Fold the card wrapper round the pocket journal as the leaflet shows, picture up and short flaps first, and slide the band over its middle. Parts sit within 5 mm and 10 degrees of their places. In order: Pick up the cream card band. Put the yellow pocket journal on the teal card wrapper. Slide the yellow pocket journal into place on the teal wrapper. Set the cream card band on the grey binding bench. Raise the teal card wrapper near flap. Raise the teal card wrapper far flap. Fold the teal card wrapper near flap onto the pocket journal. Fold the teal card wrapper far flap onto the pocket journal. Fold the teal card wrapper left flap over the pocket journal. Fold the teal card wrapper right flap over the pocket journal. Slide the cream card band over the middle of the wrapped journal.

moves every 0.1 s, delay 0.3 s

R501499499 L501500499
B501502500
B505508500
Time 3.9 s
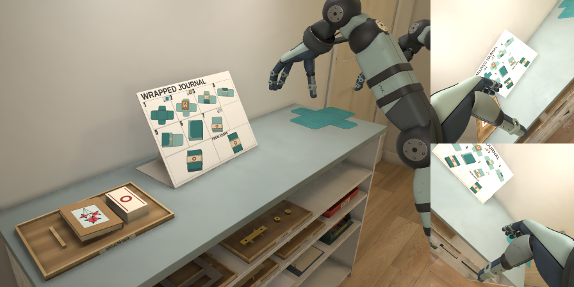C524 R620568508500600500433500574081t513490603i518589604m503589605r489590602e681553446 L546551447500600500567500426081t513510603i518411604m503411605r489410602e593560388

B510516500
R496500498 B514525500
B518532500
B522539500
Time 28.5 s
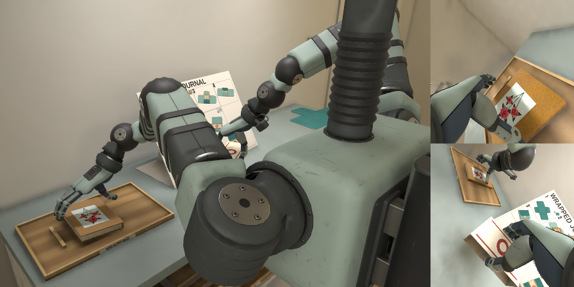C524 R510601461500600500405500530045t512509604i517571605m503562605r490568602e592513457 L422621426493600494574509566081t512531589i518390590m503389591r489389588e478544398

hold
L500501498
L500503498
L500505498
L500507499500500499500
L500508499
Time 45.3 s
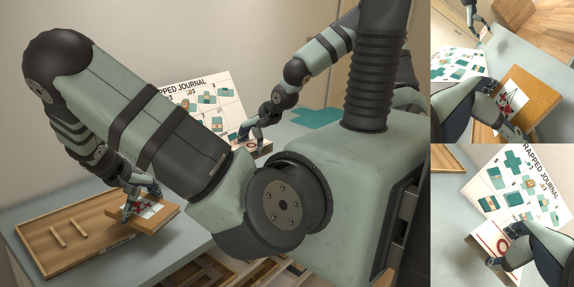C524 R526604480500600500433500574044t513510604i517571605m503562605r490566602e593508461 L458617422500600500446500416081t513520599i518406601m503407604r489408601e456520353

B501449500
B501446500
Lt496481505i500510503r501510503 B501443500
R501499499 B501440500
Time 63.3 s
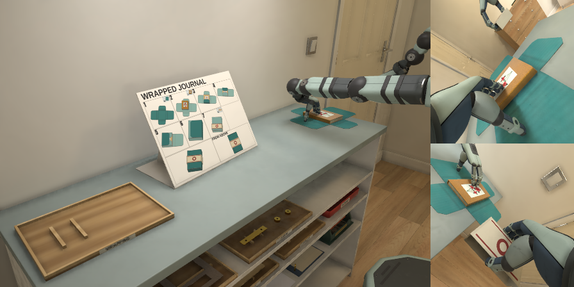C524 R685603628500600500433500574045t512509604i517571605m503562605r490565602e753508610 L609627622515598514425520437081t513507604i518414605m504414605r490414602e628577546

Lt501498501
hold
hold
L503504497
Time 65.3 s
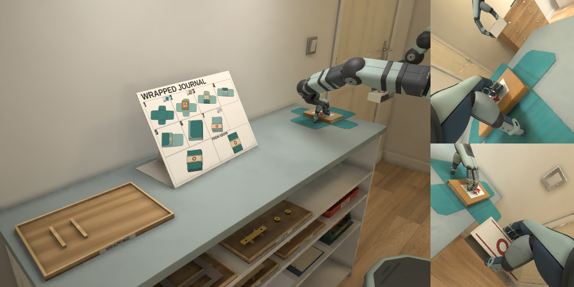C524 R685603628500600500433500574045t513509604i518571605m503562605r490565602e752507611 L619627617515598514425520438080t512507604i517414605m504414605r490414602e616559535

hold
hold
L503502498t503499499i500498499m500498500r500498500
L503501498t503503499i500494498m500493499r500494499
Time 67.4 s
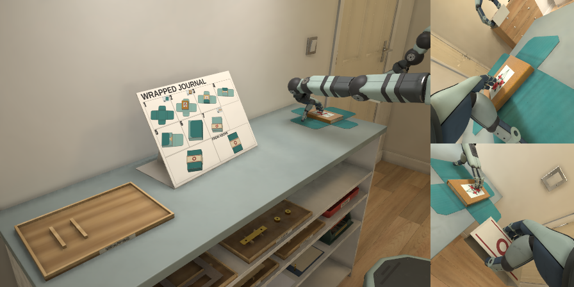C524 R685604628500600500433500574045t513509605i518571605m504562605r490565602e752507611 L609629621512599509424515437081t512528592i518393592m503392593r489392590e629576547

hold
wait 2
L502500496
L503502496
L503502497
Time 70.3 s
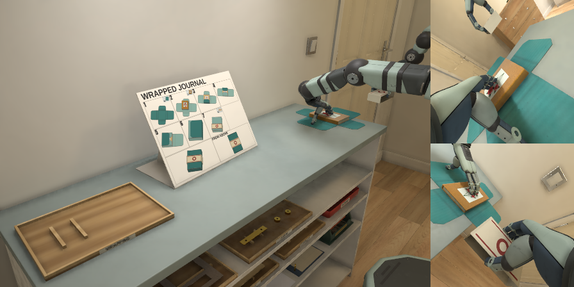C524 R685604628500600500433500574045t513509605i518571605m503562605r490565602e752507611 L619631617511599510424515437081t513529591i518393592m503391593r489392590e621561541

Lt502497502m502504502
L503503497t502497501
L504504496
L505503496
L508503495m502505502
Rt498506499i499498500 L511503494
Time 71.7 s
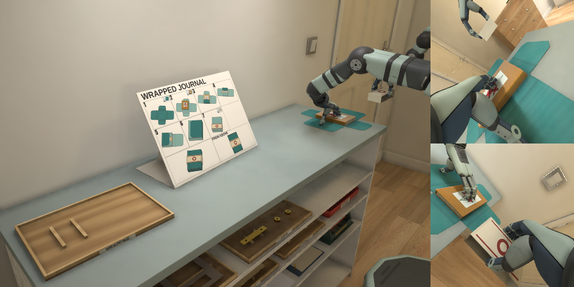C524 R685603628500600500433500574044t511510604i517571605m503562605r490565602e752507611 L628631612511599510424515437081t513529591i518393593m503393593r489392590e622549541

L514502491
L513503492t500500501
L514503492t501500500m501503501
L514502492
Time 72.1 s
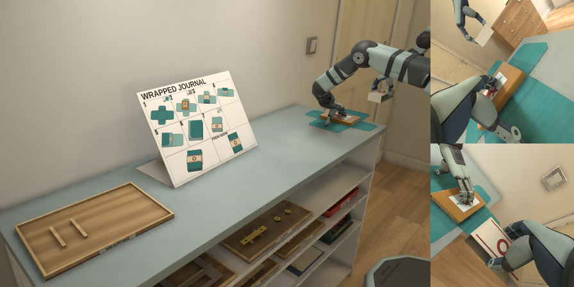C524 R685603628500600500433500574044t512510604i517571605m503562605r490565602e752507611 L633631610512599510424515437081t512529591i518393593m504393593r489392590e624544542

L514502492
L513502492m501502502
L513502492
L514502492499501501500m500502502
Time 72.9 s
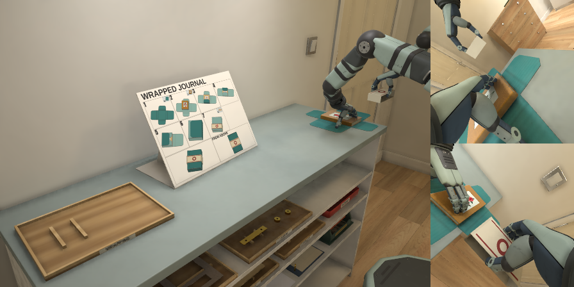C524 R685603628500600500433500574044t512510604i517571605m503562605r490565602e752507611 L643631605512599509423515437081t513530590i518393593m503392593r489392590e628538543

L514502492m502503502
L514502492
L513502492
L513502492m502503502
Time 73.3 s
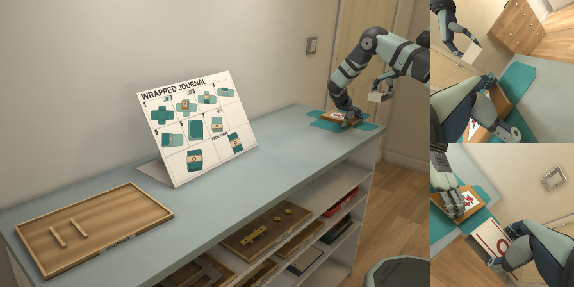C524 R685603628500600500433500574044t512510604i517571605m503562605r490565602e752507611 L648631603512599509423515438081t512530590i518393593m502392593r489392590e630535543

L513501493m500499499
L513501493
L513501492m499498499
L513501492501501500500m499499499
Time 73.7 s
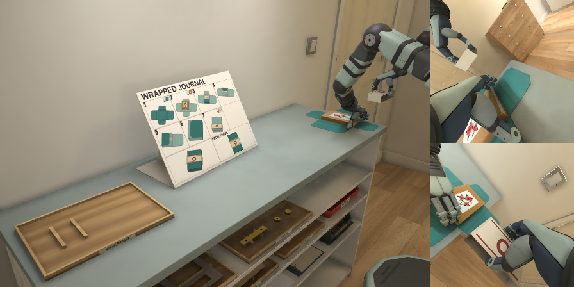C524 R685604628500600500433500574044t512510604i517571605m503562605r490565602e752507611 L653631600512599508423514438081t512530590i518393593m504395595r489392590e632533544

L513501493
L513501494
L512501494t502499501
L511501494
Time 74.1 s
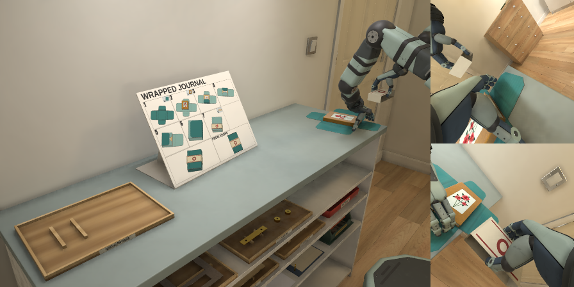C524 R685603628500600500433500574044t512510604i517571605m503562605r490565602e752507611 L659631597511599509422514439081t512530590i518393593m503393593r489392590e636530545

L508501495
L505502497
hold
hold
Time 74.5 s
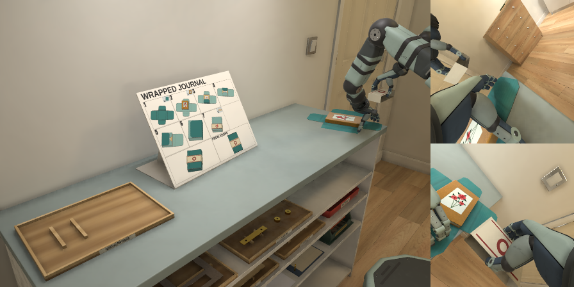C524 R685603628500600500433500574044t512510604i517571605m503562605r490565602e752507611 L663631596511599509422514439081t512530590i518393593m503393593r489392590e637529545

L501500498i500503502m500501501r500502501
L501497498t501496504i500501501r500503502
L501493499t501495504i499504502r500502502
L500490500t501489508i499507504m500503502
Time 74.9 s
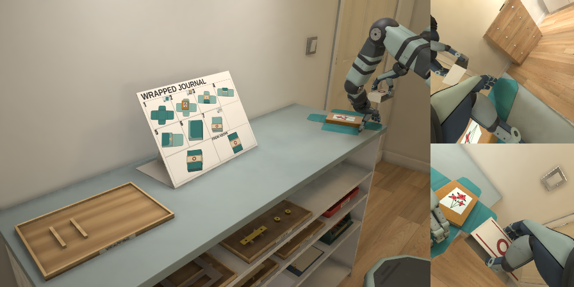C524 R685603628500600500433500574044t512510604i517571605m503562605r490565602e752507611 L663631595511599508422514439081t512530590i518393593m503393593r489392590e638529545

L497488502500498500500t501483509i499512505m500506502
L495487505499497500500t500482509i500511505m500507503
L493489508499495501500t500507496i501494497m500499500
L491491510499494502500t500512494
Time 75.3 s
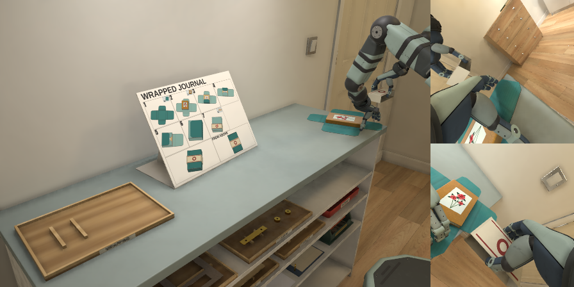C524 R685603628500600500433500574044t512510604i517571605m503562605r490565602e752507611 L663628596511599509423514438081t513520597i517402597m503396595r489395592e638526544

L490493511499494502500i500491496
L490494511498493502500
L489496511498491502500
L488497511498490502500
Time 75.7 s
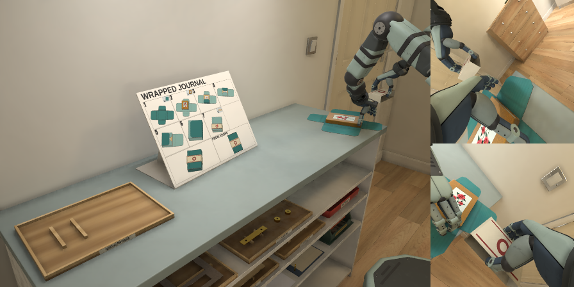C524 R685603628500600500433500574044t512510604i517571605m503562605r490565602e752507611 L660624600509599508427511433081t513523596i518397595m503396596r489395593e639524543

L488498511498489501500
L488499510498489501500
L488500510498489502500
L488500510498488502500
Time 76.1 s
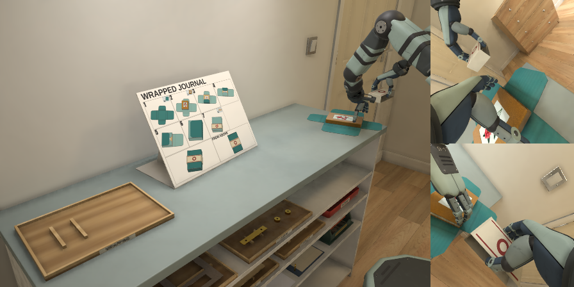C524 R685603628500600500433500574044t512510604i517571605m503562605r490565602e752507611 L654623605505600505438507422081t513526594i518396595m503396596r489395593e640523543

L489499510498488502500
L489500510498490502500
L491505508498493501500
L493510505
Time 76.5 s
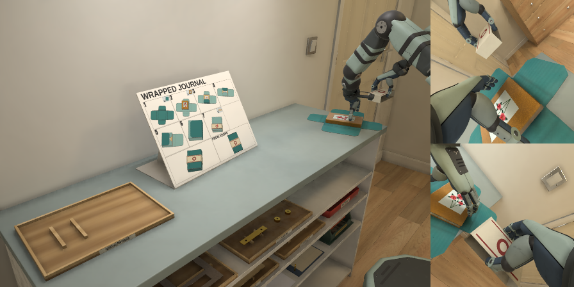C524 R685604628500600500433500574044t512510604i517571605m503562605r490565602e752507611 L649623609503600502451503413081t513526594i517396595m503396596r489395593e641523544

L496512503
L498510501
L500508500
L500505499
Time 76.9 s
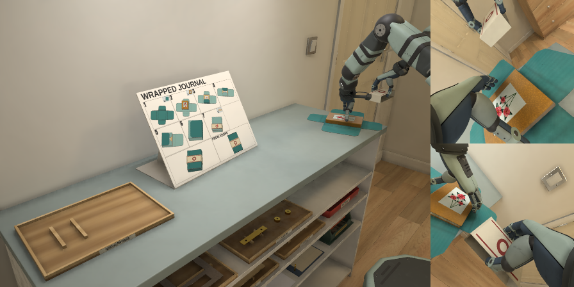C524 R685604628500600500433500574044t512510604i517571605m503562605r490565602e752507611 L646626613501600500458500409081t513526594i517396595m503396596r489395593e641526546

hold
hold
hold
hold
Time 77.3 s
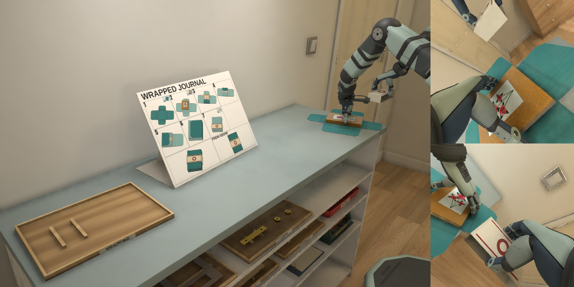C524 R685604628500600500433500574044t512510604i517571605m503562605r490565602e752507611 L645629613501600500458500409081t513526594i517396595m503396596r489395593e641529547

hold
L499499499
L498500500
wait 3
Lt500498502i500504503m500502502r500503502
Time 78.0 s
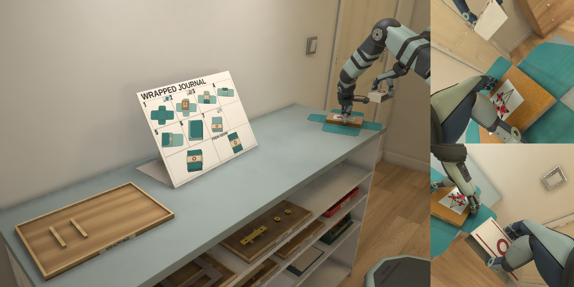C524 R685603628500600500433500574044t512510604i517571605m503562605r490565602e752507611 L645630614501600500458501409081t513526594i517396595m503396596r489395593e640529547

L500498498500500501500t500494504i500507505m500505504r500506504
Lt500491505i500510506m500508506r500509506
L500497499501500501500t500490506i500511507m500510507r500511507
Lt500493504i500501500m500511506r500511506
L501500498500500501500t500500499i500504501m500501499r500501500
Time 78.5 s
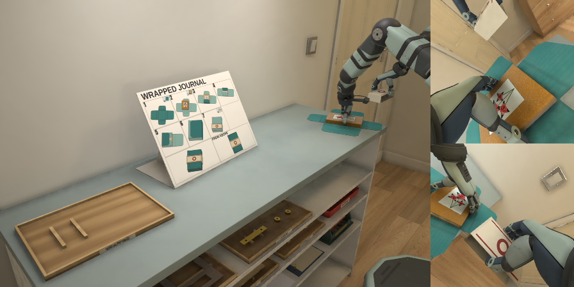C524 R685604628500600500433500574044t512510604i517571605m503562605r490565602e752507611 L645629614501600500458500409081t513522597i517400598m503399598r489399595e641529547

Lt499494501i500507502m500500498r500502501
L500500498t499486504i500511504m500502499r500503501
Lt500483506i500512504m500505501r500503501
Lt500483505i500514505m500508502r501504501
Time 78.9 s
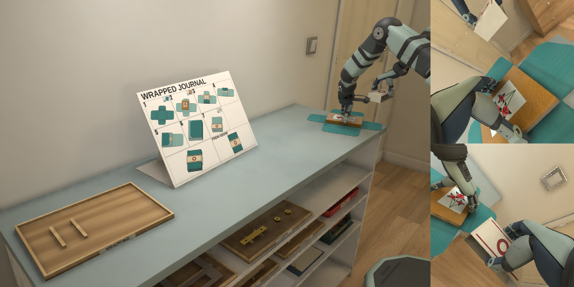C524 R685604628500600500433500574044t512510604i517571605m503562605r490565602e752507611 L645629614499600501458500409081t513521598i517404600m503404602r489404599e641528547

Lt500482505i500515505
Rt499506500i501498500 Lm500507502r500503501
Lt499482505r500502501
hold
L501501498
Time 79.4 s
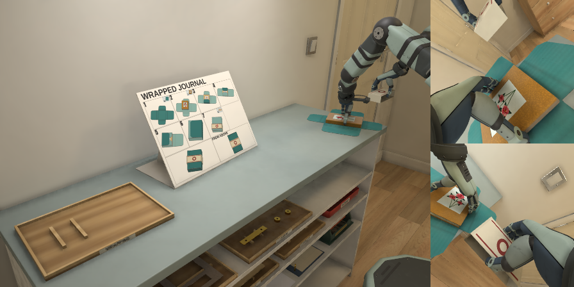C524 R685604628500600500433500574044t512510604i517571605m503562605r490565602e752507611 L645629614499600501458500409081t513518599i518405601m503405602r490405599e641528547

L502501498
L503501498
L503501498
L504501497
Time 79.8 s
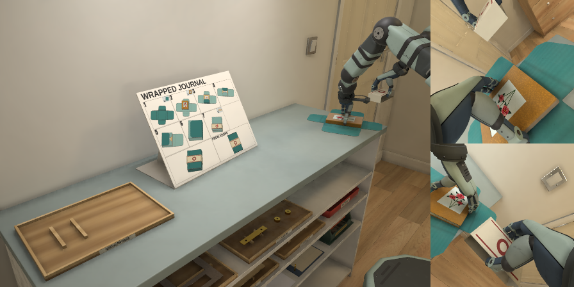C524 R685603628500600500433500574044t512510604i518571605m503562605r490565602e752507611 L645629614499600501458500409081t513518599i518405601m503405602r489404599e641528547

L505501497
L505501497
L504501498
L504501498
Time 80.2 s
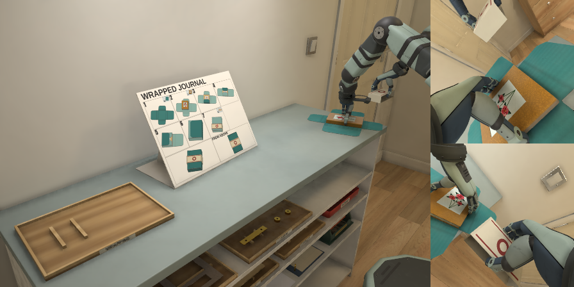C524 R685604628500600500433500574044t512510604i518571605m503562605r490565602e752507611 L646629613499600501458500409081t513518599i518405601m503405602r489404599e642528547

hold
hold
hold
Rt501506500m501497500 L503501498
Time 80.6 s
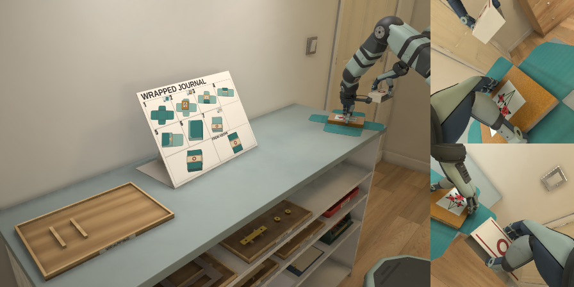C524 R685604628500600500433500574044t512510604i518571605m503562605r490565602e752507611 L647629613499600501458500409081t512518599i517405601m503405602r489404599e642527547

L504501498500501500500
L505501497500502500500t501481505m501507502
L507501496500503500500
L509501496500503500500
L511501496500504500500
L512501495499504500500
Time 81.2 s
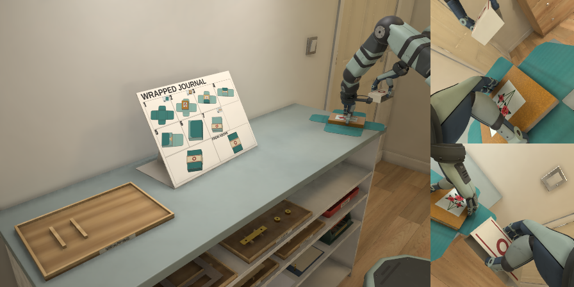C524 R685604628500600500433500574044t513509604i518571605m504562605r490565602e752507611 L647629613500600501457501410081t513518599i517405601m503405602r489404599e642527547

L512501495499504500500
L511501495500504500500
L511501495500504500500
L511501495500504500500
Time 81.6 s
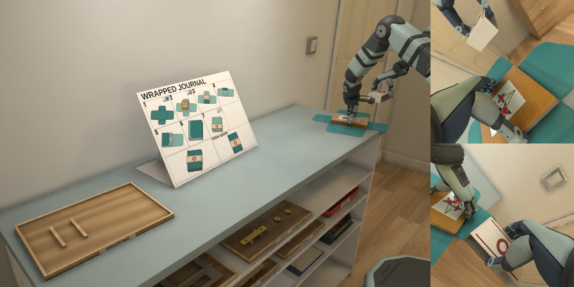C524 R685603628500600500433500574044t513509604i518571605m504562605r490565602e752507611 L651629612499600501453500412081t513518599i517405601m503405602r489404599e644527548

L511501495500504500500
L511501495500504500500
L511501495499504500500
L511501495499504500500
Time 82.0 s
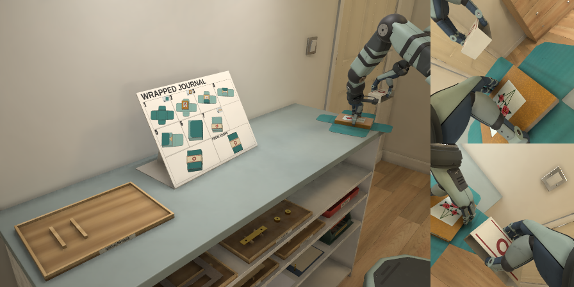C524 R685603628500600500433500574044t513509604i518571605m504562605r490565602e752507611 L655629610500600501449501414081t513518599i517405601m503405602r489404599e645526548

L512501495500504500500
L512501495500505500500t499481505
L512501495500505500500
L511501495500504500500
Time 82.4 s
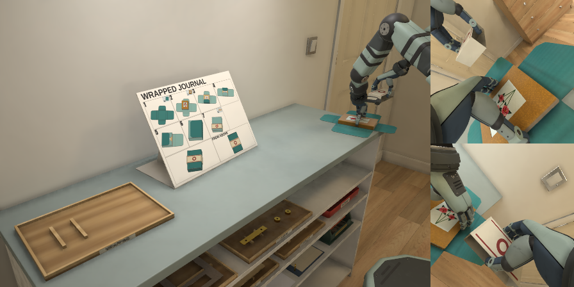C524 R685603628500600500433500574044t513509604i518571605m504562605r490565602e752507611 L659629609500600500445500417081t514518599i517405601m503405602r489404599e647525548

L511501495500504500500
L511501495500504500500
L511501495499504500500
L511501495499504500500
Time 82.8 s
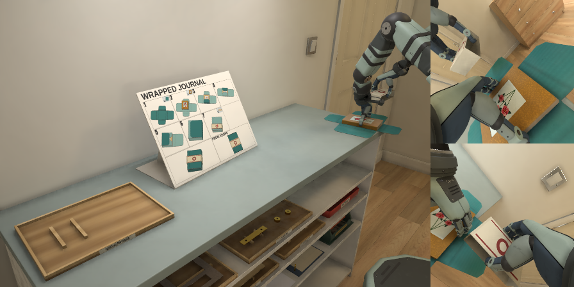C524 R685604628500600500433500574044t513509604i518571605m504562605r490565602e752507611 L663629608500600501440501420081t513518599i517405601m503405602r489404599e648525549

L511501495500504500500
L511501494500504500500
L511501495500504500500
L512501495500504500500
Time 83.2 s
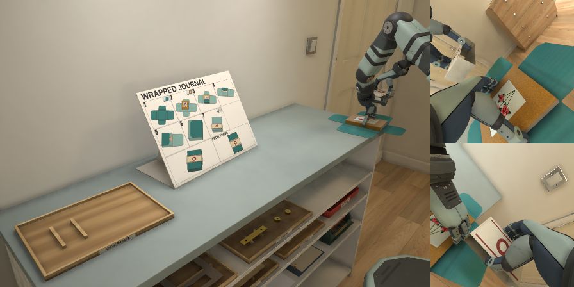C524 R685604628500600500433500574044t513509604i518571605m504562605r490565602e752507611 L667629606500600501436500424081t513518599i517405601m503405602r489404599e650524549

L512501495500504500500
L511501495500504500500
L510501495500504500500
Ri499499500m500497499 L508501496500503500500
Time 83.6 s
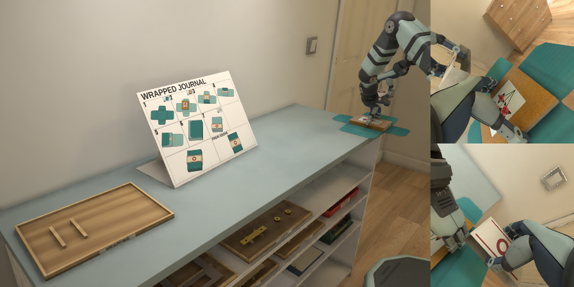C524 R685603628500600500433500574044t513509604i518571605m504562605r490565602e752507611 L672629605500600501432501427081t513518599i517405601m503405602r489404599e652524550

L506501496
L504501497500502500500
hold
hold
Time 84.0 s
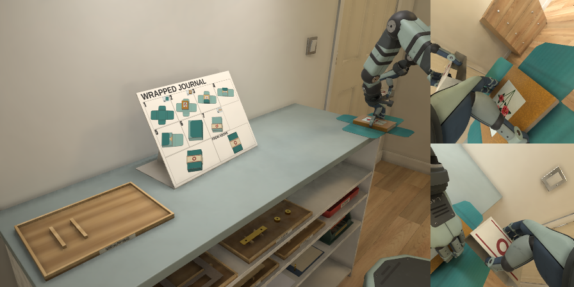C524 R685604628500600500433500574044t513509604i518571605m504562605r490565602e752507611 L674629604500600501429501430081t513518599i517405601m503405602r489404599e653523550

R498499501
R495499505 Le495503498
R491499511 L501500498
R487499516500499500500 Lt501480505i500515505r501502500e492502498
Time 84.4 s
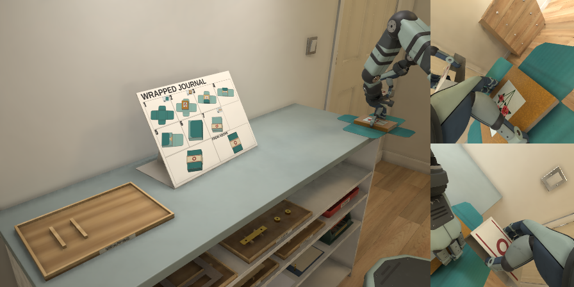C524 R685603628500600500433500574044t513510604i517571605m504562605r490565602e751507611 L675629604500600501428501431081t513518599i517405601m503405602r489404599e654523550

R483499521 L501500499e491502498
R480499524500499500500 L501499499500500500500e491502498
R479498525 Li499516505m500507501r501500500
R480498524501499500500 Le493502498
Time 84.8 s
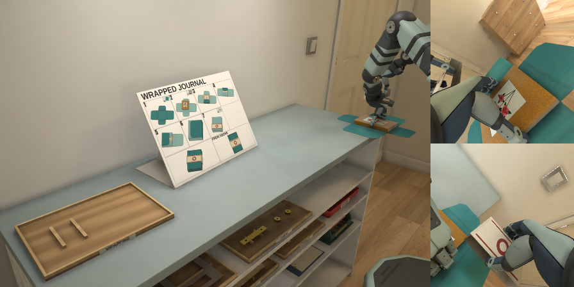C524 R681603633500600500432500573044t513510604i517571605m504562605r490565602e750509612 L675629604500600501428500431081t513518599i518405601m503405602r490404599e652524549

R480500520 L500498499
R478501514500499500500 Le492502498
R475503504500498501500 L500497499e491502498
R473506495500498501500
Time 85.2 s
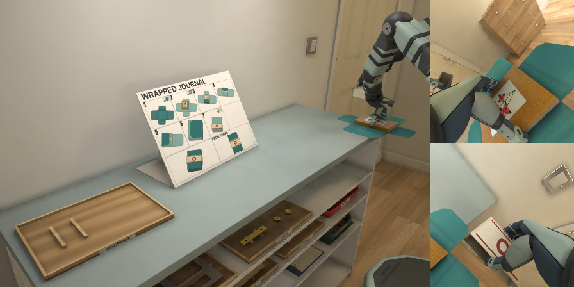C524 R672603644500600500431500573044t513510604i517571605m504562605r490565602e745512615 L675629604500600501428500431081t514518599i518404601m504405602r490404599e649524548

R472508491499498501500 Lt499480505i500516505r499501500
R472508490499499502500 L499498499
R471507489499499502500
R471507488499498501500 L499498499
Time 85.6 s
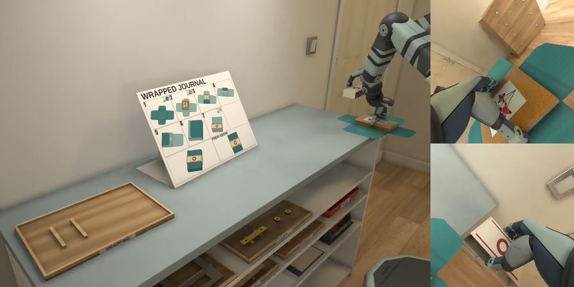C524 R662605647500600499430500571044t513510604i517571605m504562605r490565602e736515616 L675628604500600501428500431081t514518599i517404601m503405602r491404599e646524547

R471507489499498501500 L499498499
R471508490
R471508490500499502500 L499499499
R471508488499498502500
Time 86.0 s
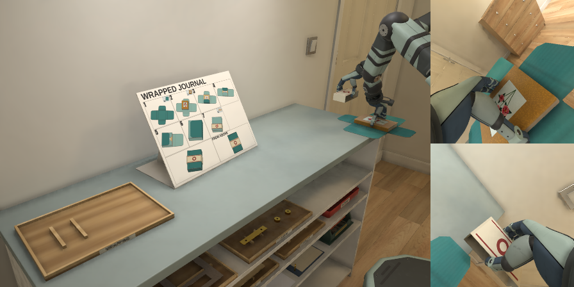C524 R649609643498600497428500569044t513510604i517571605m504562605r490565602e725519615 L675628604500600501428500431081t514518599i518404601m503405602r490404598e646524547

R473508488 L500500499
R474509488499499501500 L501500499
R478513488 L501500499
R483518489500499501500 L501500499
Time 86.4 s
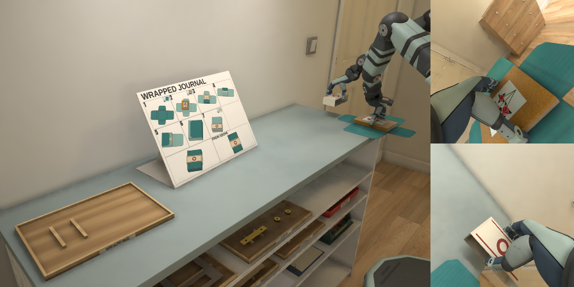C524 R637612639496600496426500568044t513510604i517571605m504562605r490565602e715525613 L674628604500600501428500431081t514518599i518404601m503405602r490404598e646524547

R486521490 L501500499
R490520491 L501500499t498480505
R494515493
R496509496 L500500499
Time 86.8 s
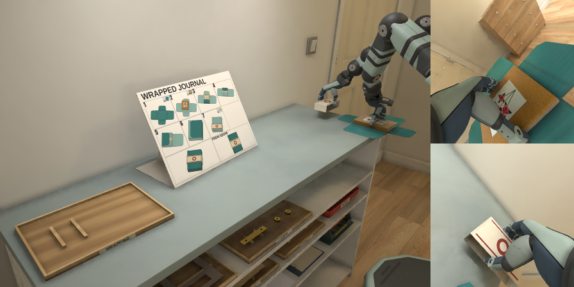C524 R627619634495600495425500567044t513510604i517571605m504562605r490565602e706531610 L675628604500600501428500431081t514518599i518404601m503405602r490404598e646525547

hold
R500500499
hold
hold
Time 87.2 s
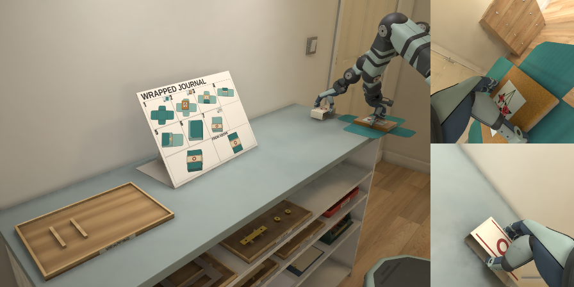C524 R623625631495600495425500567044t513510604i517571605m504562605r490565602e702537608 L675629604500600501428501431081t513518599i518404601m503405602r490404598e646525547

hold
R501499499
L501501499
hold
Rt499506500i501498501
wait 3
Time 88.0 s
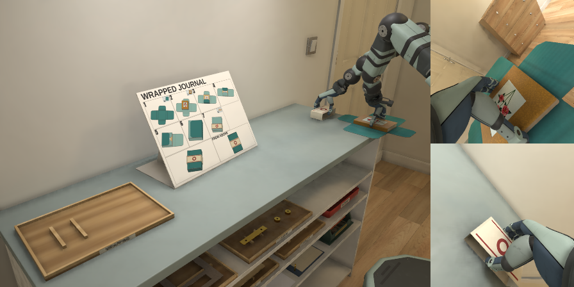C524 R623626631495600495425500567044t513510604i518571605m504562605r490565602e702537608 L675629604500600501428501431081t513518599i518404601m503405602r490404598e646525547

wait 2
R500501500
hold
R501502499
R501502499
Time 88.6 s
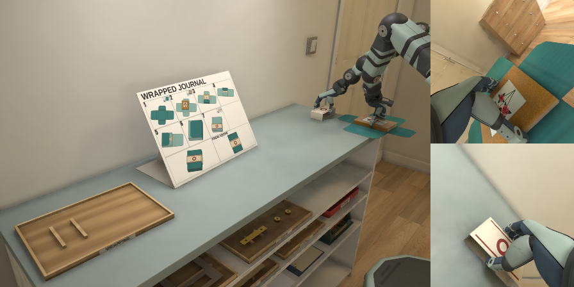C524 R623626631495600495425500567045t512509604i518571606m504562605r490565602e702537608 L675629604500600501428501431081t513518599i518404601m503405602r490404598e646525547

R500503499
R500502500
hold
Lt500480505i500515505m500506501
